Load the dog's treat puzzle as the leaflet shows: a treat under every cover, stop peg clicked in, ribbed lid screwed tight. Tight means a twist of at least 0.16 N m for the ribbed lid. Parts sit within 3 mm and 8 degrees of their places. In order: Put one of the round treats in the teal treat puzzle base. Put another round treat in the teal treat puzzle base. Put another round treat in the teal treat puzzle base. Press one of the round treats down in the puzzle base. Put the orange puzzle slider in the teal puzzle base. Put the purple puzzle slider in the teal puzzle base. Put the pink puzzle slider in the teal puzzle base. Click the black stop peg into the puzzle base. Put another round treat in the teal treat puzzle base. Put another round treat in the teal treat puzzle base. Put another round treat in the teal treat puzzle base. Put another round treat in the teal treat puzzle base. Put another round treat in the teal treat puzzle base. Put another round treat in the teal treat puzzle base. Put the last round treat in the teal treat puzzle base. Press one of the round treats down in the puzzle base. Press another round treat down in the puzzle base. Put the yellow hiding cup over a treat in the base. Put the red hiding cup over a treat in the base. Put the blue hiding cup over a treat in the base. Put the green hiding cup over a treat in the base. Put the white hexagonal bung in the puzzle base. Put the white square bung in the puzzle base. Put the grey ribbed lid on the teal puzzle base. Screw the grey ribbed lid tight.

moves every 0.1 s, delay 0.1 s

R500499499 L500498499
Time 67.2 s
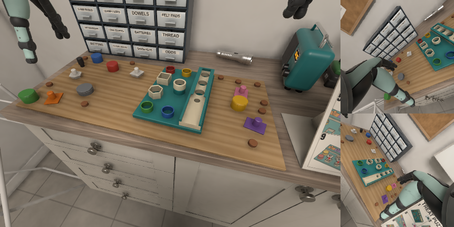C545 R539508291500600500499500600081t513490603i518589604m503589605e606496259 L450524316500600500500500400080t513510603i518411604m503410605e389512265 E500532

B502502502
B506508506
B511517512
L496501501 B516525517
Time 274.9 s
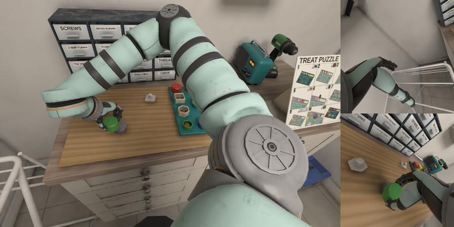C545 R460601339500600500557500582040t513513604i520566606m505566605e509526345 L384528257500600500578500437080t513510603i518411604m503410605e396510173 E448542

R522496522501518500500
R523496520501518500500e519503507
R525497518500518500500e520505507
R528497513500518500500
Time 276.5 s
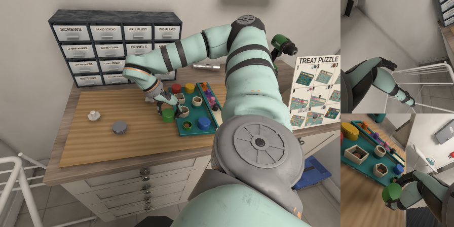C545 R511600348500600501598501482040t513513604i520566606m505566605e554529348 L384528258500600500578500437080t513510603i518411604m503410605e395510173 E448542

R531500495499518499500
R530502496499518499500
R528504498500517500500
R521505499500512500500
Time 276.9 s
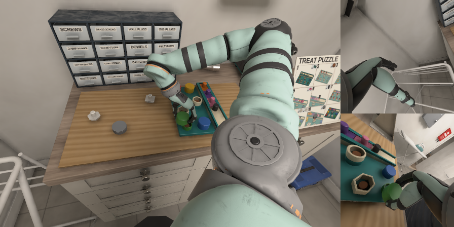C545 R522601347500600500591500458040t513513604i520566606m505566605e564529344 L384528258500600500578500437080t513510603i518411604m503410605e395510173 E448542

R512505499500507500500
hold
R501499499500501499500
R500499499
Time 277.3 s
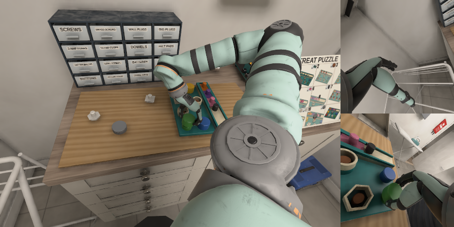C545 R527603347500600500586500449040t513513604i520566606m505566605e568529342 L384528258500600500578500437080t513510603i518411604m503410605e395510173 E448542

R500499499
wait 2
R500498498
R499498498
hold
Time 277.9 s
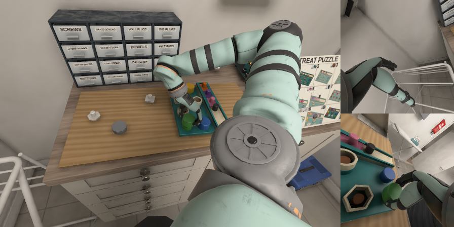C545 R527603347501600500586499449040t513513604i520566606m505566605e568529342 L384528258500600500578500437080t513510603i518411604m503410605e395510173 E448542

hold
hold
R500501497502500499500
R499504496504500499500
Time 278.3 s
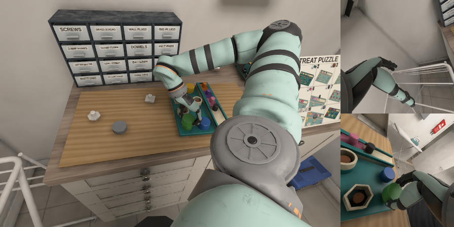C545 R526604346501600501586499449040t513513604i520566606m505566605e568529342 L384528258500600500578500437080t513510603i518411604m503410605e395510173 E448542

R499506497
R500508498
R501508499
R501506499
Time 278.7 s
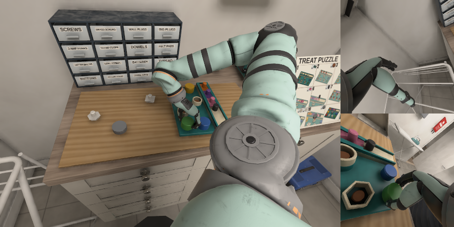C545 R526608346502600503586500449040t513513604i520566606m505566605e566530343 L384528258500600500578500437080t513510603i518411604m503410605e395510173 E448542

hold
R500499499
hold
hold
R501499499500500499500t501513498i499493499m500494499
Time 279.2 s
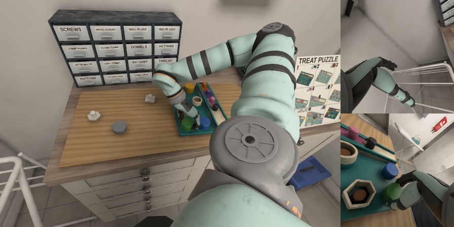C545 R526609346502600503586500449040t513513604i520566606m505566605e566530344 L384528258500600500578500437080t513510603i518411604m503410605e395510173 E448542

Rt500504500i500498500m500498500
Rt500499500i500501500m500501500
Rt500499500i500501500m500501500
Rt500498500i500502500m500502500
Rt500498500i500503500m500502500
Rt500495500i500506500m500506500
R500498499t500493500i500508500m500508500
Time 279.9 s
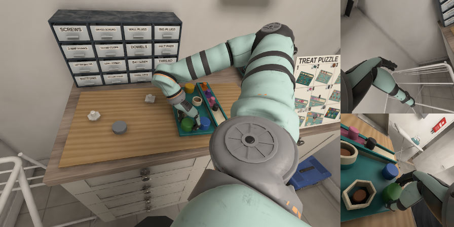C545 R526609346503600503586499449048t513509605i520570606m505569605e566531344 L384528258500600500578500437080t513510603i518411604m503410605e395510173 E448542

Ri500506500
hold
hold
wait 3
R500497499
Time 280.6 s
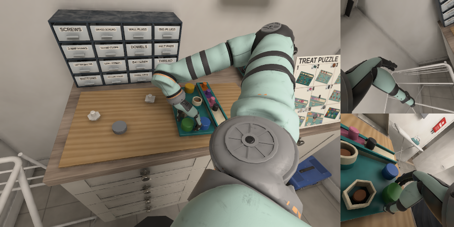C545 R526609346503600503586499449060t513503605i520576606m505576605e566531344 L384528258500600500578500437080t513510603i518411604m503410605e395510173 E448542

R500492499500497500500
R500485499500493501500
R494474501500490501500
R485466504500487500500
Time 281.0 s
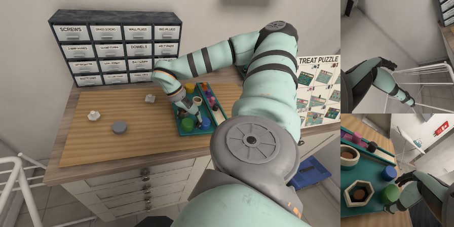C545 R525602346501600503591500458060t513503605i520576606m505576605e567529343 L384528258500600500578500437080t513510603i518411604m503410605e395510173 E448542

R473469509500486500500
R463476514499486500500
R458484517499486499500
R457490519500486500500
